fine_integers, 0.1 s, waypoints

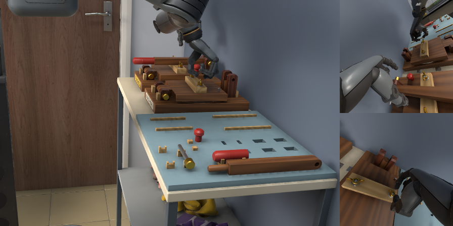R 543 -65 913, -15 6 -99, 88 -45 -16, 7, tips 17 30 107, 25 63 109, 6 44 75, -13 40 66. L 652 234 979, 8 -19 -98, -38 90 -21, 56, tips 17 3 124, 28 -95 125, 6 -44 75, -13 -41 66. Base. Camera -91 -1167 1246, 41 85 -34, 91 -41 6
54275,-6505,91305,-25631,-15671,1464,677,1746,3008,10733,2541,6290,10884,560,4379,7456,-1313,4048,6650,65218,23443,97855,-6171,30244,-3215,5574,1675,279,12358,2798,-9506,12497,560,-4384,7502,-1316,-4077,6635,0,0,0

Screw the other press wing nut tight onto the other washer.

54585,-6582,91329,-18665,-24039,2164,672,1731,2996,10740,2587,6241,10898,560,4380,7465,-1319,4047,6659,65257,23459,97894,-6172,30243,-3204,5582,1727,217,12361,2848,-9576,12494,560,-4385,7513,-1318,-4077,6645,-1,0,5
